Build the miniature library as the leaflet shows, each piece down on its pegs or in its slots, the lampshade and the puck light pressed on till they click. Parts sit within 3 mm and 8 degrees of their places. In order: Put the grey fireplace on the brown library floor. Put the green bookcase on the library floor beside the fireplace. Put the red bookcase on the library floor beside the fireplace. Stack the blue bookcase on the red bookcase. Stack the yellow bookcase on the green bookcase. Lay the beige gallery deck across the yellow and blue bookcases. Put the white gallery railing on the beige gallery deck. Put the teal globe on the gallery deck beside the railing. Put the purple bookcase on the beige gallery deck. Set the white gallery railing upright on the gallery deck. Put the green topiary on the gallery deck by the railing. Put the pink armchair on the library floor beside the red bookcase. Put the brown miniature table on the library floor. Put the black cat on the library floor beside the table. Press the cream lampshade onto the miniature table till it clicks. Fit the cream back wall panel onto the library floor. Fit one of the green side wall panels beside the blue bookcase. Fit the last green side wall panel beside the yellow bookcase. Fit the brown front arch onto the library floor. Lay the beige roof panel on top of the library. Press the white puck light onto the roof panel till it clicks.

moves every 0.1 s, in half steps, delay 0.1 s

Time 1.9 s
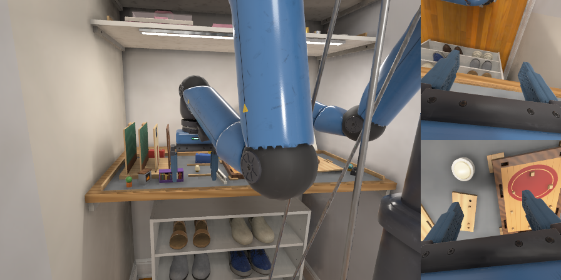C513 R560561457500600500401500485094e601521391 L493561389500600500401500485094e526525319

hold
R502498504502500500500
R507494511506500501500
R514488521512500503500
R521482530520500502500
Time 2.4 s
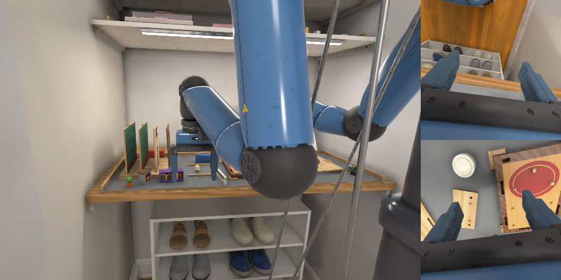C513 R562560460499600505401500485094e602521390 L492561389500600500401500485094e526525319

R528480539525500503500
R531476545529500505500
R531472549531500505500
R531472547531500505500
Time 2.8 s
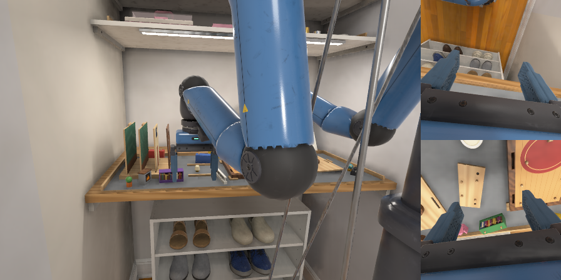C513 R568555468496597523401500485094e605522388 L493561389500600500401500485094e526525320

R531472547530500503500
R535474544530500503500
R535472546531500505500
R535470546531500505500
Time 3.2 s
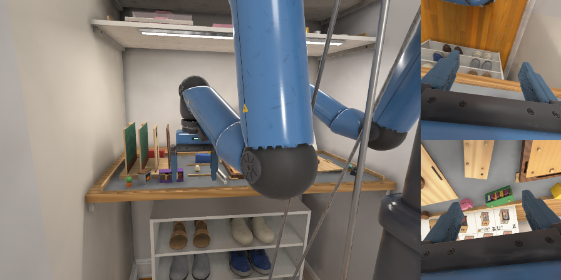C513 R576548480493588547401500485094e610525383 L492561389500600500401500485094e526525320

R535468546531500505500
R535470546531500505500
R535472546531500505500
R533472547531502505500
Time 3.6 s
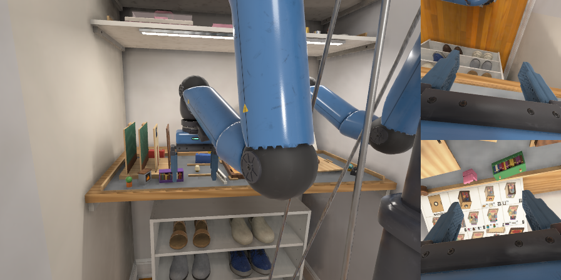C513 R584542490490574566401500485094e614526380 L493561389500600500401500485094e526525320

R533470545531502505500
R533468545531500505500
R535468544530500503500
R535470542530500503500
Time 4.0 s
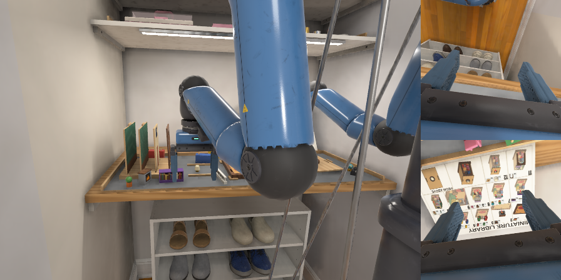C513 R591535501488556582401500485094e616526379 L493561389500600500401500485094e526525320

R530472537529500505500
R526476531525500503500
R521482524518500502500
R514488515512500503500
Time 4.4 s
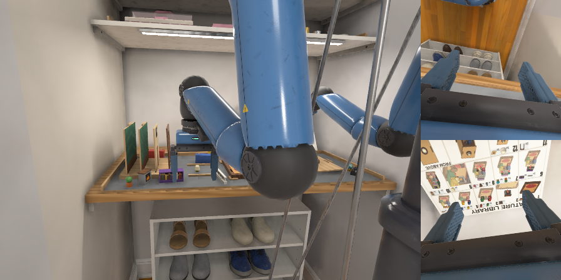C513 R597530507486542590401500485094e618526378 L493561389500600500401500485094e526525320

R507492507
R502498502502500500500
hold
hold
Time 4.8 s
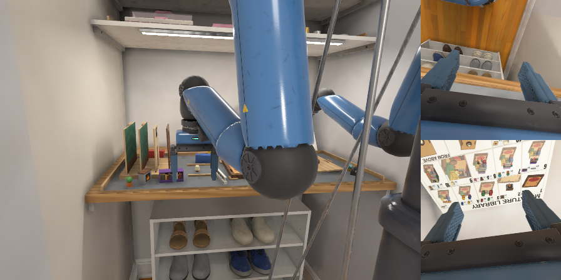C513 R598529509486538592401500485094e618526379 L493561389500600500401500485094e526525320

R500500502
R501506508496500500500
R500514518492500499500
R499524530488500497500
R500534540482500498500
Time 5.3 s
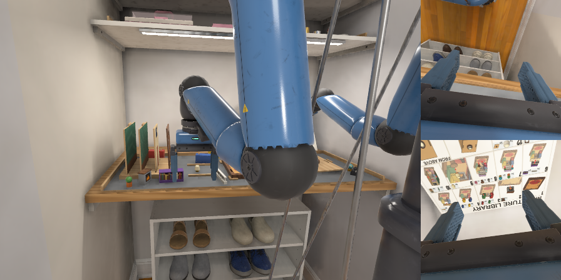C513 R598531511486540590401500485094e618526381 L493561389500600500401500485094e526525320

R499542548477500496500
R498546555475500495500
R500546556474500497500
R502546556474500497500
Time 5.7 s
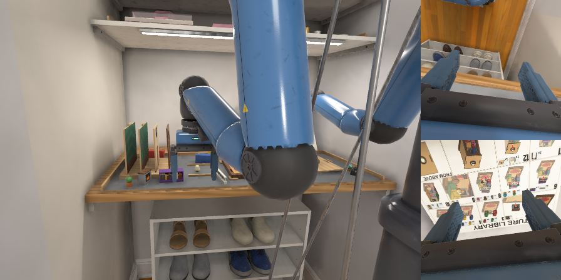C513 R598541523488557581401500485094e616519400 L493561389500600500401500485094e526525319

R504544556473500495500
R504542554475500497500
R503538546477500496500
R502532538481500496500
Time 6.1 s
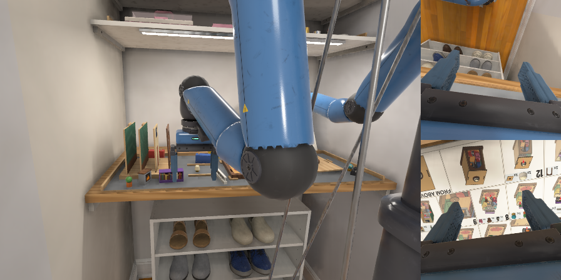C513 R599551536489572569401500485094e614506418 L493561389500600500401500485094e526525319

R501520526488500497500
R500512516492500499500
hold
R500500500
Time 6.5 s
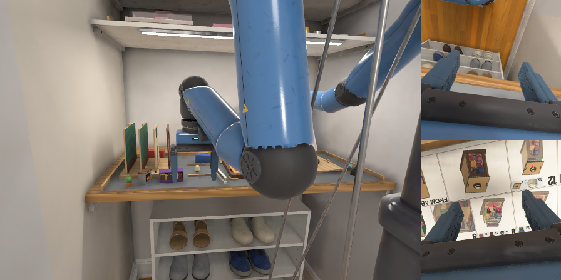C513 R599556541491578562401500485094e613498426 L493561389500600500401500485094e526525319

hold
hold
R498500496500496498500 L496498500
R495498490498492496500 L492498501502502500500
